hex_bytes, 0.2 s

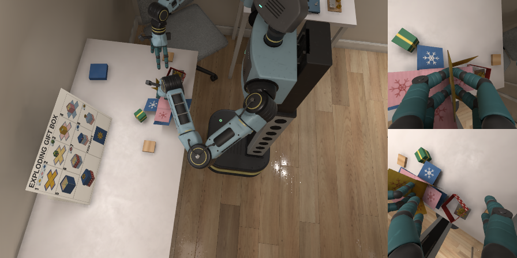R -135 1144 810, -5 93 -35, -30 32 90, 112, tips 19 -66 131, 19 66 131, -19 66 131, -19 -66 131. L -116 1184 658, -24 90 36, 20 -32 93, 0, tips 18 6 128, 19 -5 129, -19 -3 130, -19 7 130. Base. Camera 2118, 2 93 37, 100 -2 0

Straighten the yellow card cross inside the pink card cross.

6E281279C7B47F16B80008008008008008008008008008008008008007F78027FC7FA849819FFF80980080C800800800800800800800800800800800800
